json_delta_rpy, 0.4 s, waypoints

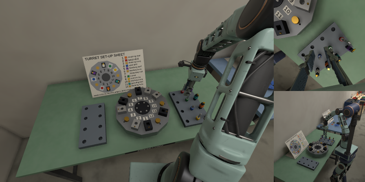R 507 -146 152, 0 1 -100, 98 -21 0, 34. Base. Camera -2 138 723, 65 2 -76, 3 -100 0

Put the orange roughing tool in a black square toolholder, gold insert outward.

{"arm": {"position": {"x": -18.5, "y": -131.5, "z": -60.9}, "rotation": {"roll": -0.3, "pitch": -0.3, "yaw": 25.9}}, "base": {"forward": -0.2, "left": 0.0, "turn_left": 0.0}}
